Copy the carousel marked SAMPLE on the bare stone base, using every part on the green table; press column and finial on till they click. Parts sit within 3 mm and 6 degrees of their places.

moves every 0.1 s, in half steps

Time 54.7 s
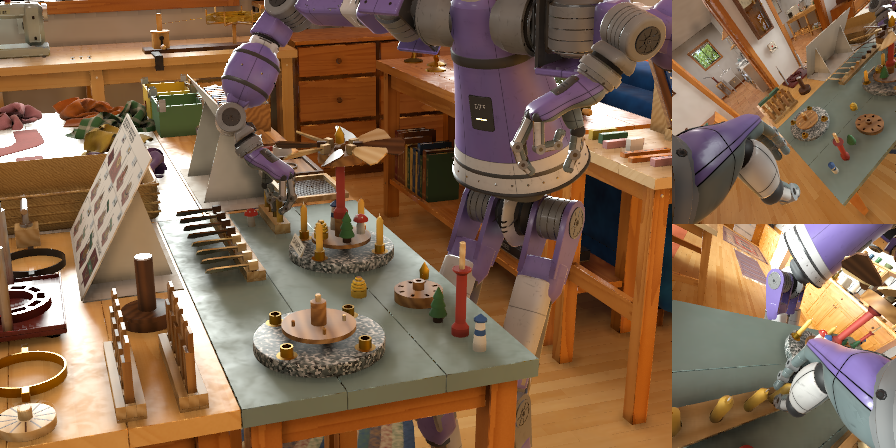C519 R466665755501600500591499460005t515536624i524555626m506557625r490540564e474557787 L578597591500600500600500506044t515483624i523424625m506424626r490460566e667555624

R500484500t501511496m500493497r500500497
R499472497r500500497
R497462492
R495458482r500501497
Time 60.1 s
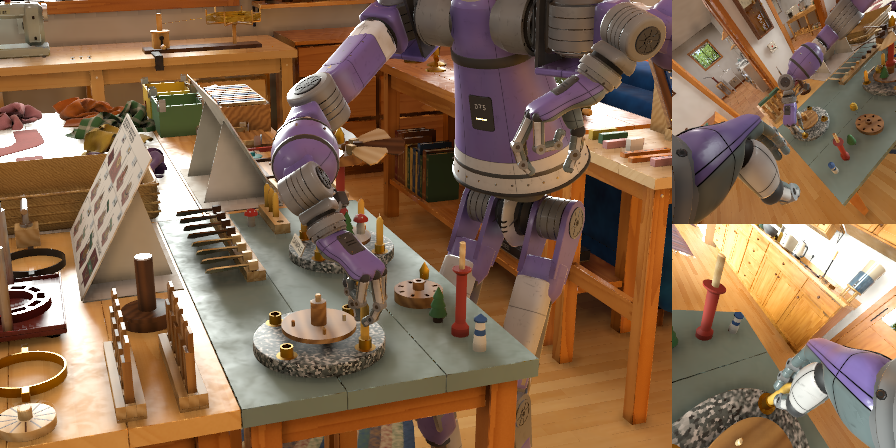C519 R509659594502600497575497433004t515536624i523555625m506556625r490543555e491592680 L578597591500600500600500506044t515483624i523424625m506424626r490460566e667555624

R500510500
hold
R500500500
hold
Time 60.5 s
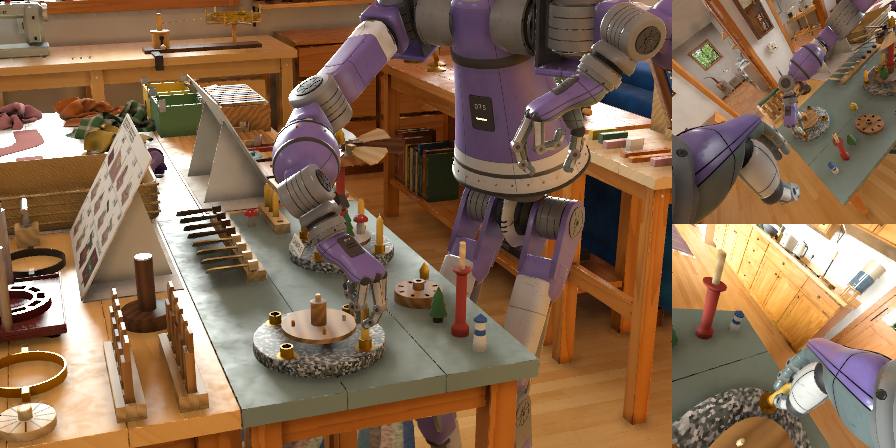C519 R510660594502600497574496433004t515536624i523554625m506556625r490543555e491592680 L578597591500600500600500506044t515483624i523424625m506424626r490460566e667555624

hold
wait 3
Rt499514495i499494498
Rt500507498i500497499m500495498
Rt501500500i499500500m500500501
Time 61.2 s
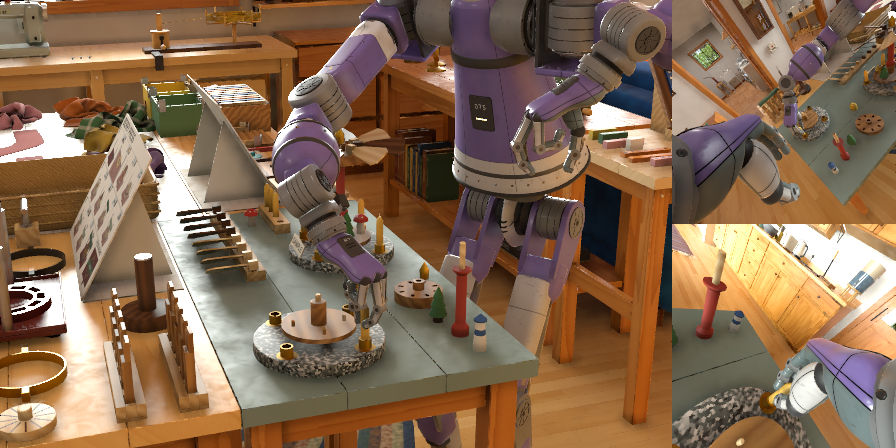C519 R509660594502600497574497433005t515536624i524555625m506557625r490543555e491592680 L578597591500600500600500506044t515483624i523424625m506424626r490460566e667555624

Rt500499500i500501500m500501500
Rt500499500i500502500m500502500
Rt500498500i500502500m500502500
Rt500497500i500503500m500503500
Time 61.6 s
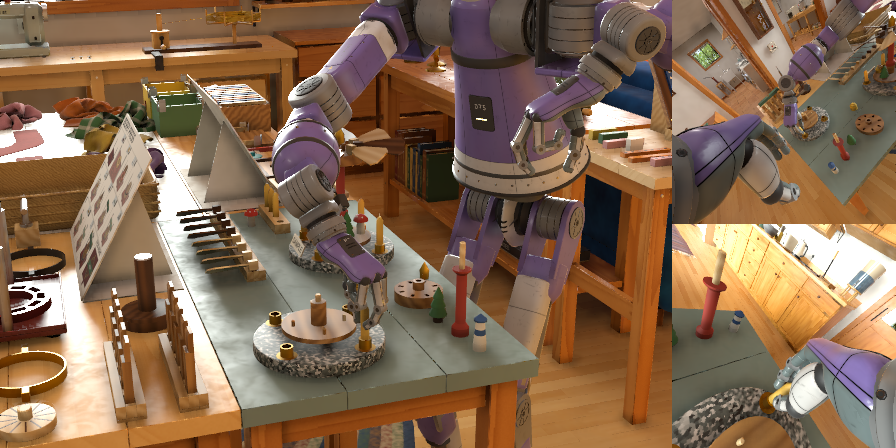C519 R509660594502600497574497433009t515534624i524557625m506559626r490543555e491592680 L578597591500600500600500506044t515483624i523424625m506424626r490460566e667555624

Rt500491500i500512500m500510499r500498504
R500490500t500493500i500510500m500508499r500497506
R500476500m500506500r500498508
R500464500
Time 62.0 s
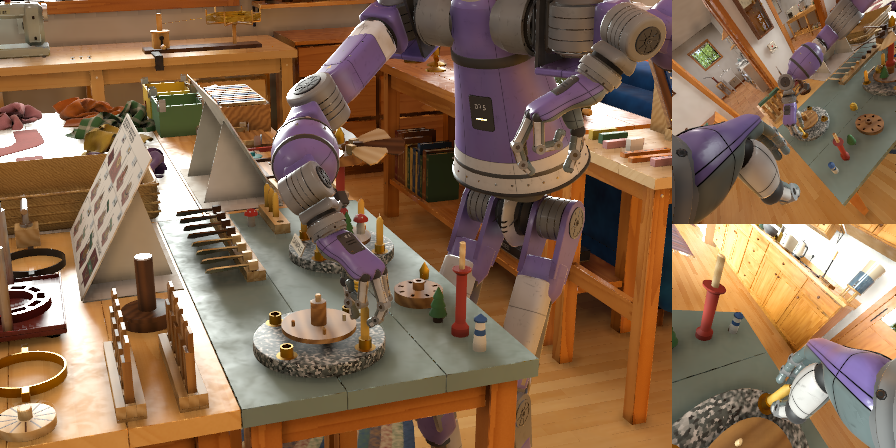C519 R509658594502600497574497433026t515526624i524567625m506567625r490540561e490591680 L578597591500600500600500506044t515483624i523424625m506424626r490460566e667555624

R502460501r500500504
R495454506
R491450515r500500502
R473444538501498498500
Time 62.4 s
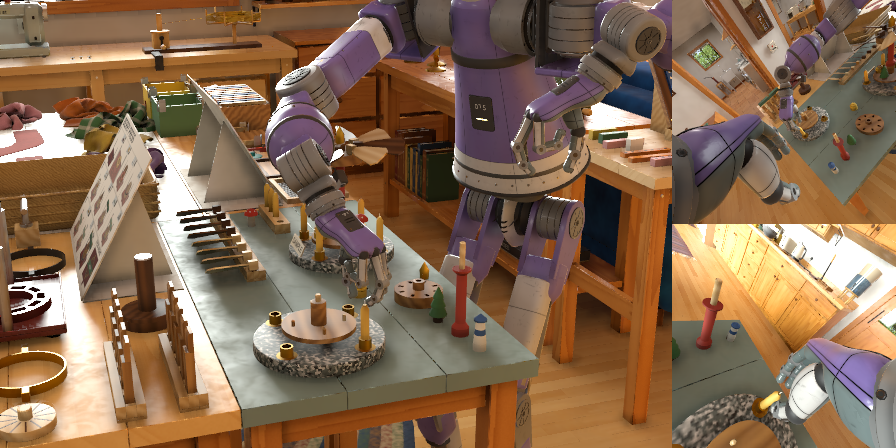C519 R509649596502600497574497433027t515526624i524568625m506568625r490540565e484588683 L578597591500600500600500506044t515483624i523424625m506424626r490460566e667555624

R458444567501494498500e428478564
R443448590501492498500e424476584
R435452602501490498500e429478595
R430458609500488500500e438482599
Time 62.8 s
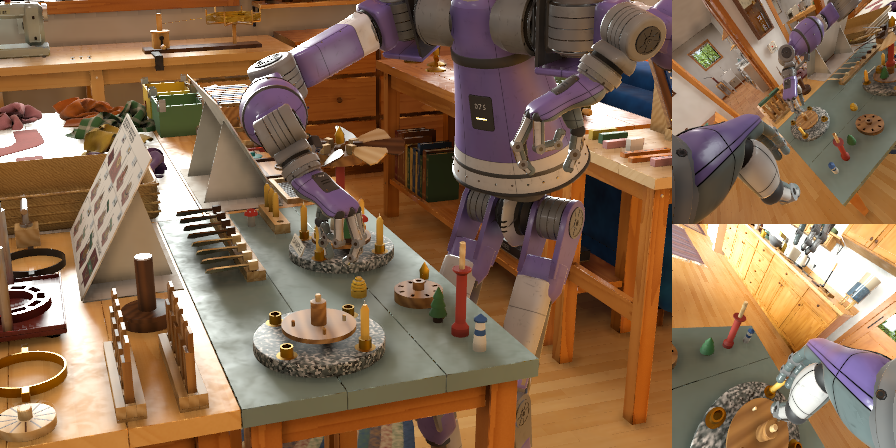C519 R498637612502600497578496437027t515526624i524568625m506568625r490540566e469583699 L578597591500600500600500506044t515483624i523424625m506424626r490460566e667554624

R430470613503486499500e449486600
R432476614503486499500e459486598
R432482614503486499500e468484598
R434490615503486499500e478484595
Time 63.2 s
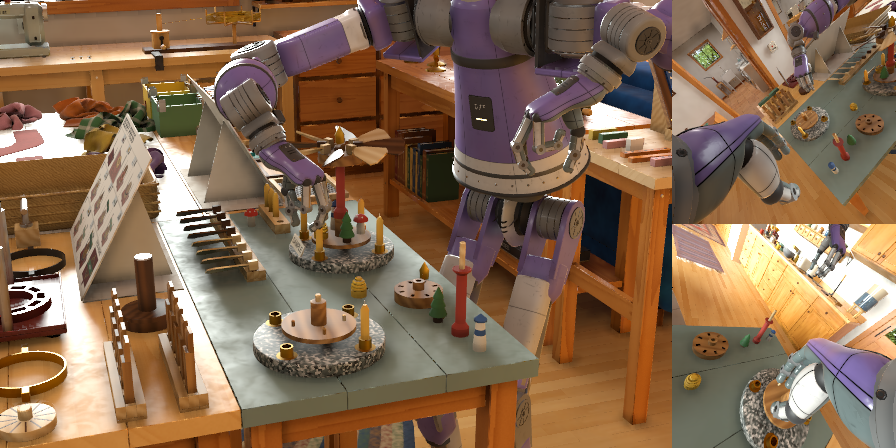C519 R484632636502600497583497445027t515526624i524568625m506568625r490540566e460580721 L578597591500600500600500506044t515483624i523424625m506424626r490460566e667555624

R432494618502484501500
R434498619502484501500
R435504617503484499500
R434508619503482499500
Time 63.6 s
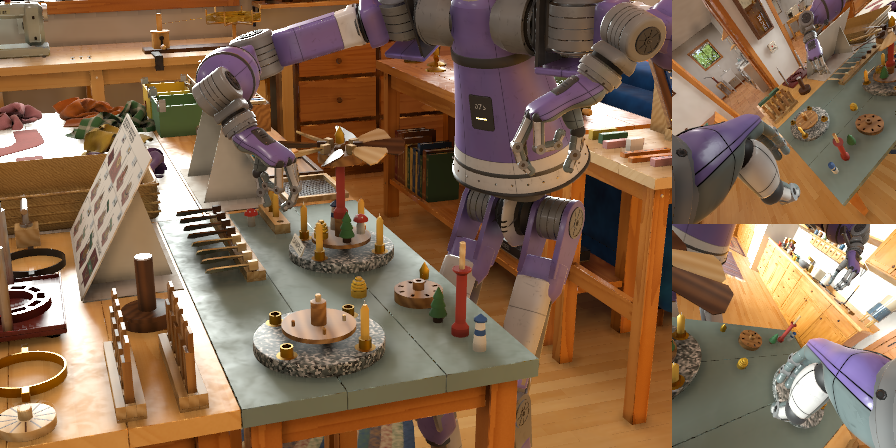C519 R470631660502600498589498454027t515526624i524568625m506568625r490540566e458577741 L578597591500600500600500506044t515483624i523424625m506424626r490460566e667555624

R436510618503482499500
R443512619502484501500e508476574
R447514623502484501500e510472573
R456514623502484501500e515474571
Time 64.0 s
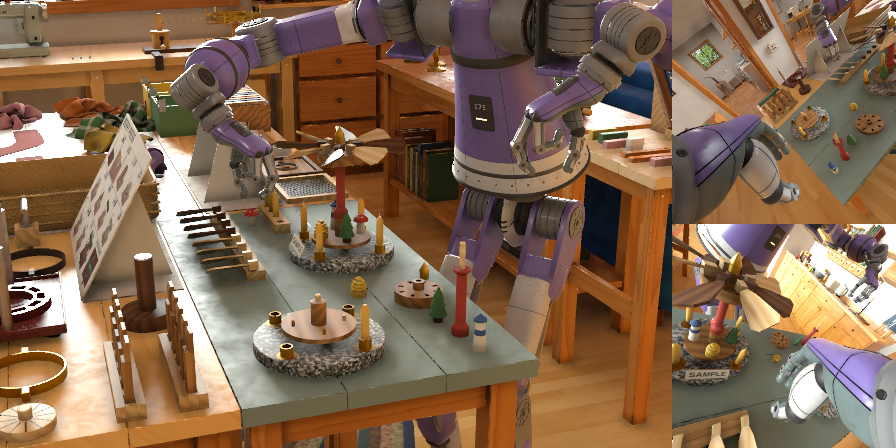C519 R458633685501600498594498465027t515526624i524568625m506568625r490540566e459573757 L578597591500600500600500506044t515483624i523424625m506424626r490460566e667555624

R464514631502484501500e520472571
R476512632502484501500
R487514633502486501500
R501514631502486501500
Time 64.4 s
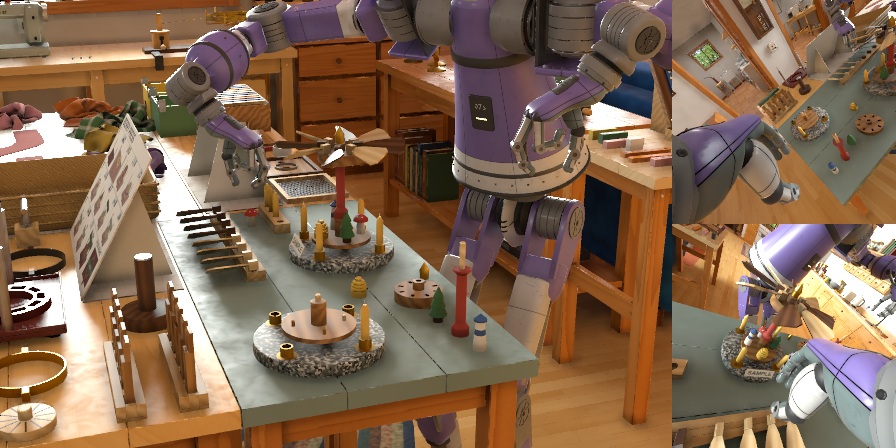C519 R452636712501600499597499475027t515526624i524568625m506568625r490540566e465566772 L578597591500600500600500506044t515483624i523424625m506424626r490460566e667555624

R512514631502486501500
R524514628503488499500
R531518627503490499500
R535526624502490501500
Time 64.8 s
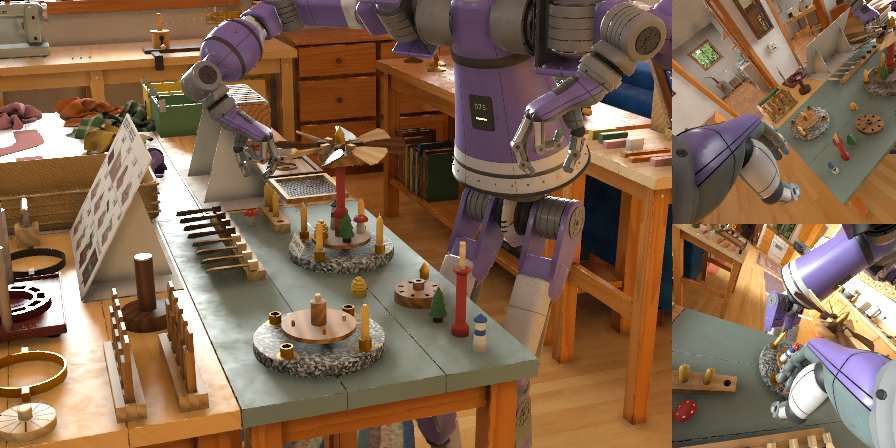C519 R456639739501600500599499484027t515526624i524568625m506568625r490540566e473555786 L578597591500600500600500506044t515483624i523424625m506424626r490460566e667555624

R535536620500490500500
R527544594500492500500
R517550563
R509548533
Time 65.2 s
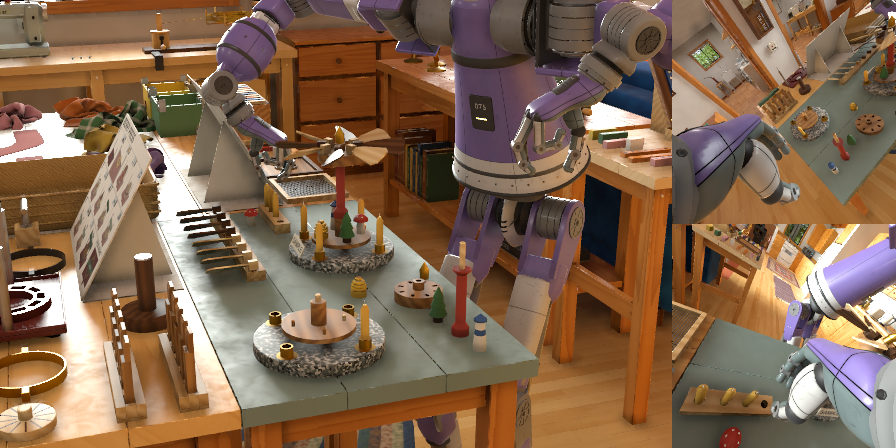C519 R462648759500600500599500489027t515526624i524568625m506568625r490540566e477550790 L578597591500600500600500506044t515483624i523424625m506424626r490460566e667555624

R504542515
R501526503
hold
hold
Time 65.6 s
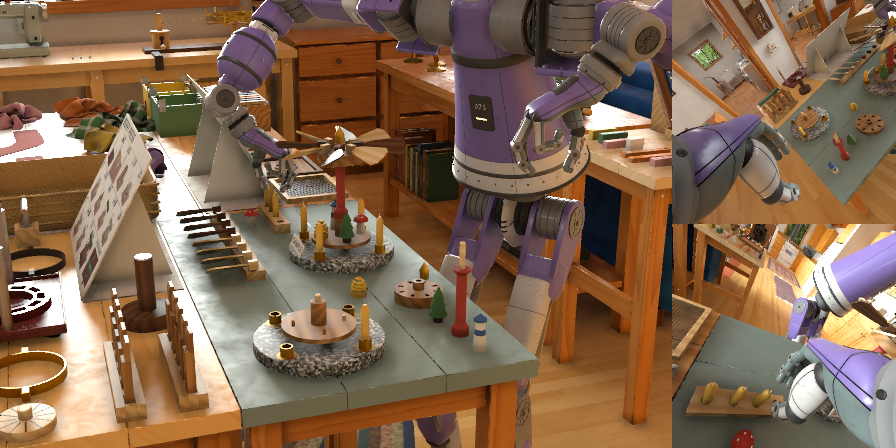C519 R462654761500600500599500489027t515526624i524568625m506568625r490540566e476552789 L578597591500600500600500506044t515483624i523424625m506424626r490460566e667555624

hold
hold
R500514509
R501528516
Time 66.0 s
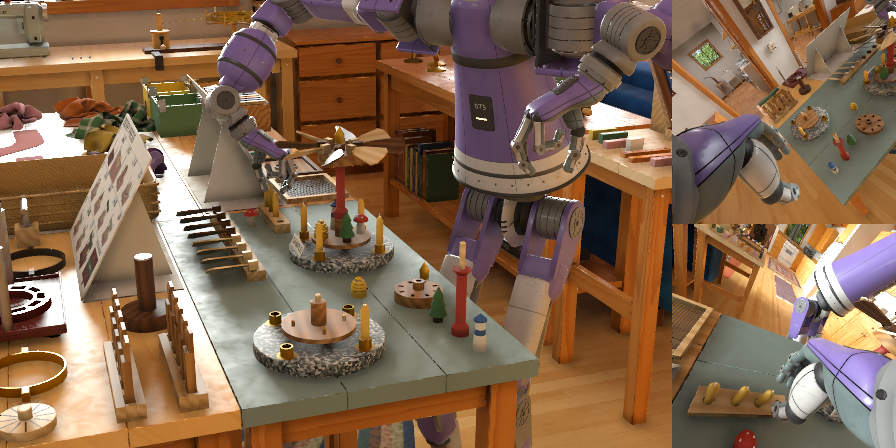C519 R462656762500600500599500489027t515526624i524568625m506568625r490540566e476553789 L578597591500600500600500506044t515483624i523424625m506424626r490460566e667555624

R500538515
R500540509
R500536504
R502526501
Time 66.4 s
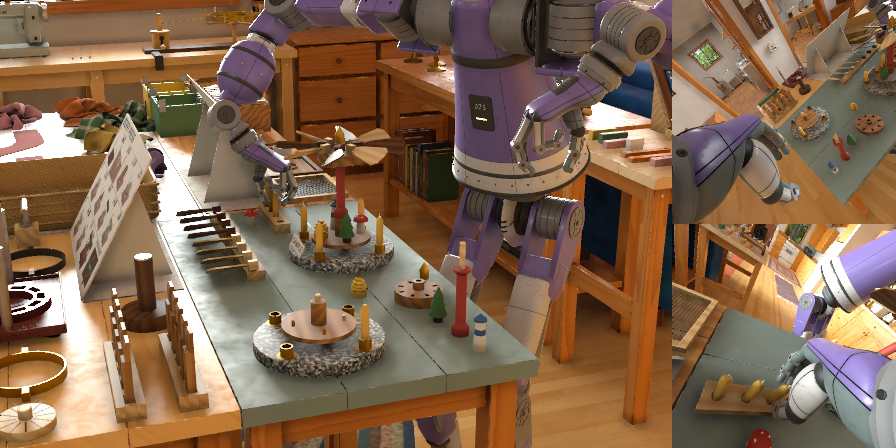C519 R462663764500600500599500489027t515526624i524568625m506568625r490540566e474557787 L578597591500600500600500506044t515483624i523424625m506424626r490460566e667555624

R500514500
R500506500
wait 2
Rt500502500i500497500m500497500
R500500500500498500500t500505500i500495500m500495500
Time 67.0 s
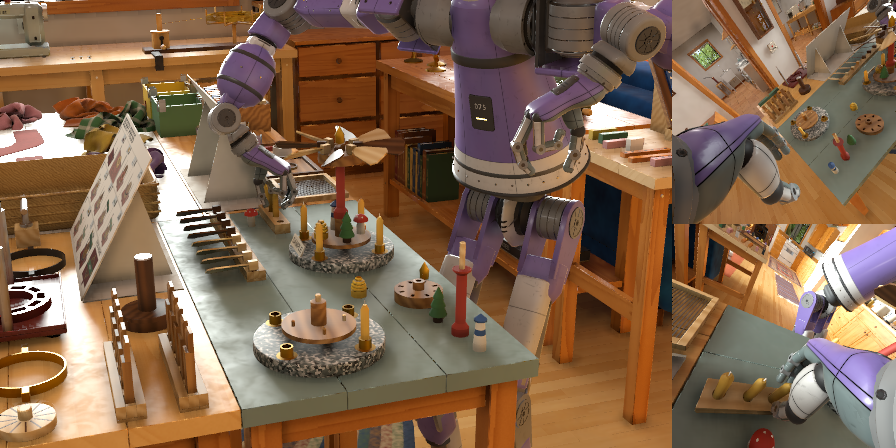C519 R463665764500600500599500489026t515526624i524567625m506568625r490540566e473558786 L578597591500600500600500506044t515483624i523424625m506424626r490460566e667555624

Ri500495500m500495500
Rt500504500i500495500m500495500
Rt500504500i500495500m500495500
Ri500495500m500495500
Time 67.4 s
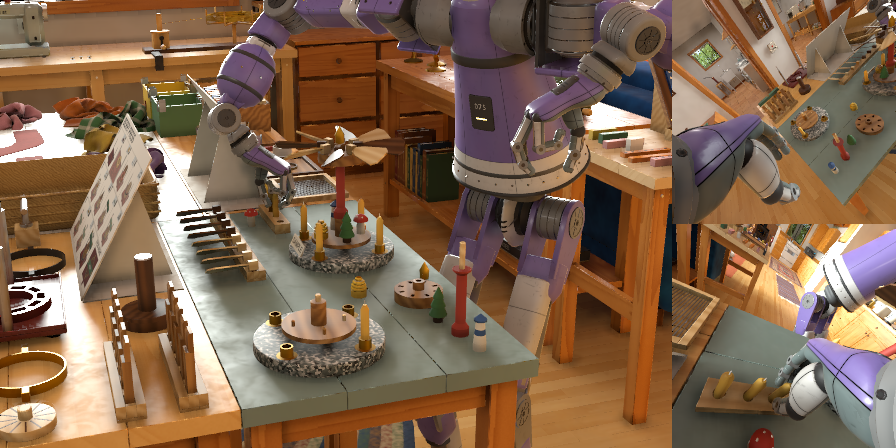C519 R463665764500600500600500490014t515532624i524560626m506561625r490540566e473558786 L578597591500600500600500506044t515483624i523424625m506424626r490460566e667555624

Rt500504500i500494500m500495500
Rt500504500i500494500m500495500
Rt500499500i500497500m500495500
Rt500501499m500499499
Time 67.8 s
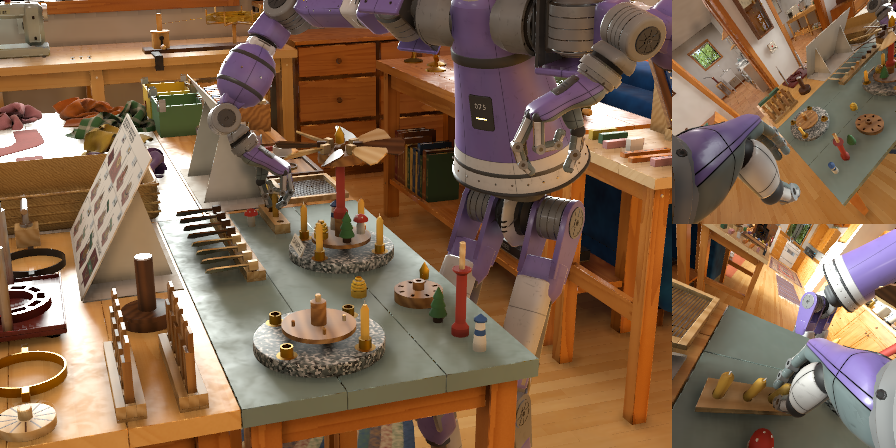C519 R463665764500600500600500490008t515533625i524556626m506555626r490540566e473558786 L578597591500600500600500506044t515483624i523424625m506424626r490460566e667555624

R500498500t501508498i499495498m500498498r500500499
R500484500t502516495i498493497m500496497r500500497
R498470499t502519494i498491497m500493497
R500458496i498491496r500500497
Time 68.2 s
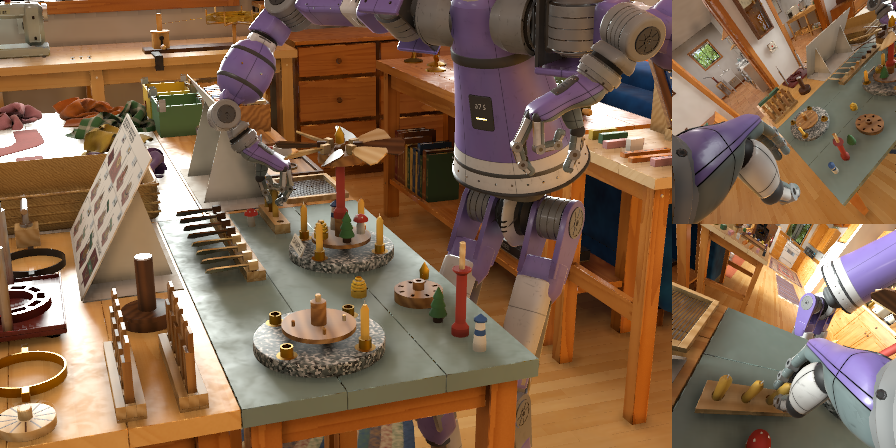C519 R462661764500600500600500490005t515535624i524555626m506555625r490540564e474556787 L578597591500600500600500506044t515483624i523424625m506424626r490460566e667555624

R498452486i498490496r500500497
R491452454
R487460419m499493496r500500497
R482478388
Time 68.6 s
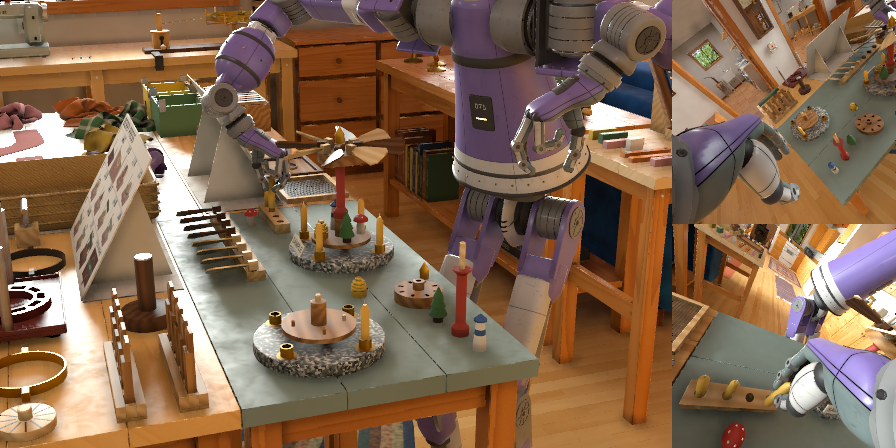C519 R461652755500600500600500490005t515536624i525555626m506555625r490540560e475554788 L578597591500600500600500506044t515483624i523424625m506424626r490460566e667555624

R480496376r500501497
R480508372
R483512371e460562433
R490508370m500494497r500501498e462554425
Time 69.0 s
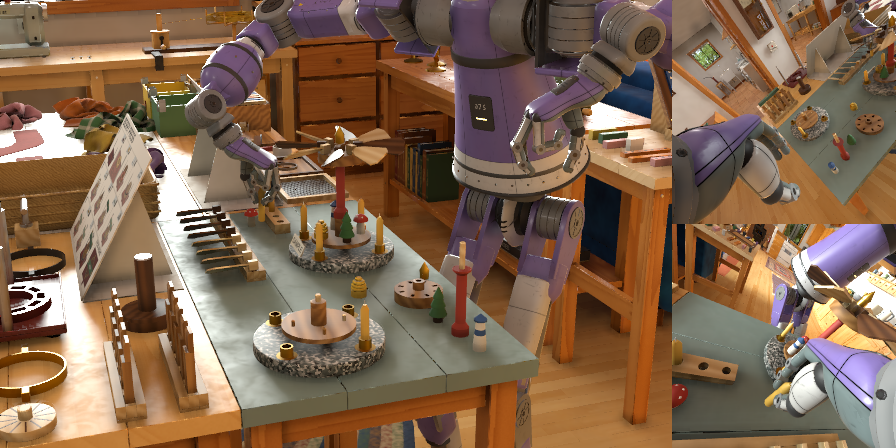C519 R457653729501600500600499490004t515536624i525555626m506555625r490541558e467566777 L578597591500600500600500506044t515483624i523424625m506424626r490460566e667555624

R496502366500498500500
R508496369
R518488372
R528476374
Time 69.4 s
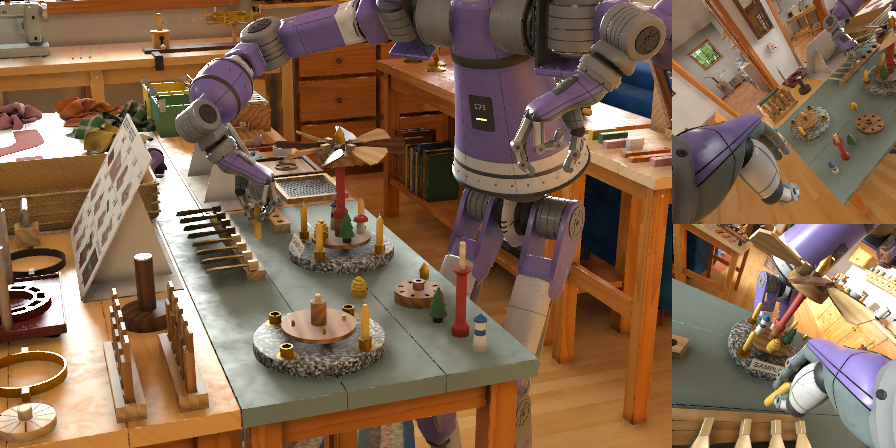C519 R458652701501600501600499491004t515536624i525555626m506555625r490542556e461576759 L578597591500600500600500506044t515483624i523424625m506424626r490460566e667555624

R539470377
R548468383e487510419
R555468382
R561470383497498501500
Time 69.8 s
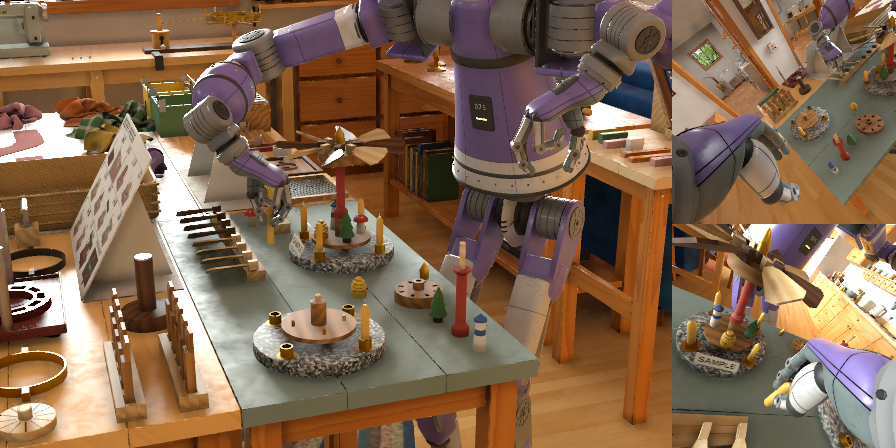C519 R468645676500600501600500491004t515536624i525555626m506555625r490542556e459579742 L578597591500600500600500506044t515483624i523424625m506424626r490460566e667555624

R566478387
R568484391
R573488391500500500500e514508398
R575494391e522506396
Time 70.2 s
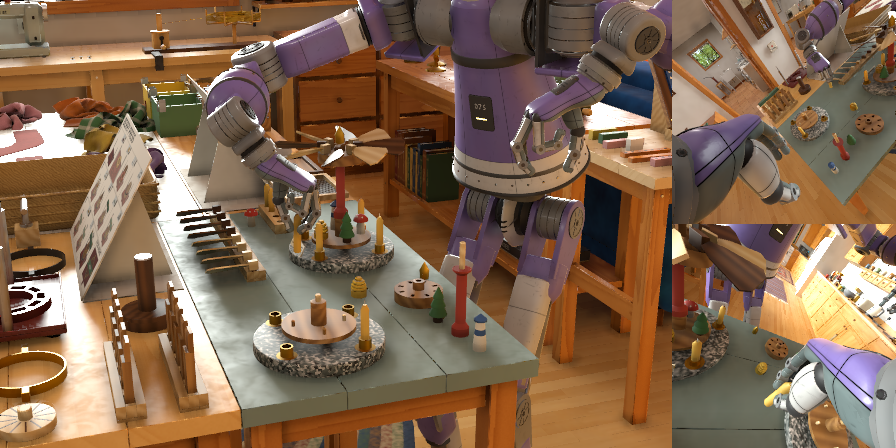C519 R482641652500600501600500492004t515536624i525555626m506555625r490542556e461582722 L578597591500600500600500506044t515483624i523424625m506424626r490460566e667555624

R576502394e532510398
R579516396e544516397
R572528406498500499500e550518406
R553540430
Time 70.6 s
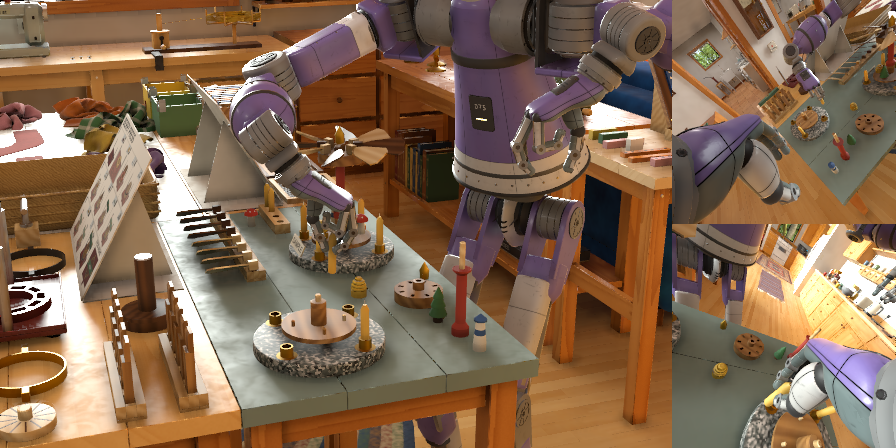C519 R498644631501600501600499492004t515536624i525555626m506555625r490542556e469585700 L578597591500600500600500506044t515483624i523424625m506424626r490460566e667555624

R534550456
R516550479
R505540494
R498520499
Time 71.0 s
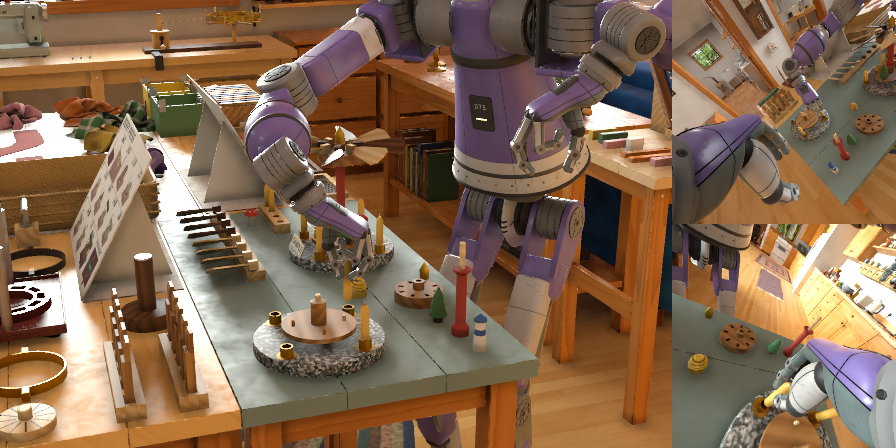C519 R503653625501600501600499492004t515536624i525555626m506555625r490542556e476589694 L578597591500600500600500506044t515483624i523424625m506424626r490460566e667555624

Rt503516495i497489496m500494498r500501500
R500500500
hold
hold
